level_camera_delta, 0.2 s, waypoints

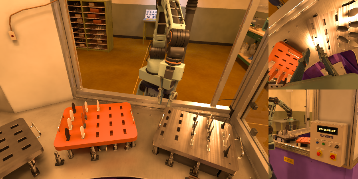R 155 418 556, -6 99 -10, 90 1 -43, 30. Base. Camera 637, 2 54 84, 100 -3 0

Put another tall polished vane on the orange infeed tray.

R552498490500506500499 B500500500
